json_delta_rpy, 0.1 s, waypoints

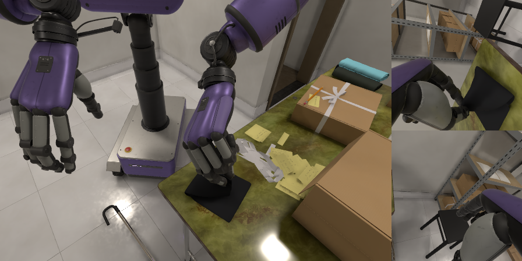R 751 36 914, 0 0 -100, 100 0 0, 168, tips 26 -18 216, 37 182 218, 7 183 219, -22 184 213, -49 181 180. L 796 446 849, 41 52 -74, -79 62 0, 0, tips 36 -72 216, 37 -101 218, 10 -76 130, -17 -71 117, -37 -68 105. Camera 1140 381 1355, -71 -5 -71, -9 100 1

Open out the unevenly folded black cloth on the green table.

{"right": {"position": {"x": 0.0, "y": 0.9, "z": -0.1}}, "left": {"position": {"x": 0.6, "y": 0.8, "z": -0.1}, "grip": 0.08, "thumb": {"thumb_x": 0.4, "thumb_y": 20.7, "thumb_z": 2.0}, "index": {"index_x": -0.6, "index_y": -9.4, "index_z": 0.9}, "middle": {"middle_x": 0.0, "middle_y": 0.0, "middle_z": -0.1}, "ring": {"ring_x": -0.1, "ring_y": -0.1, "ring_z": -0.1}, "little": {"little_x": 0.4, "little_y": -0.4, "little_z": -0.5}}}
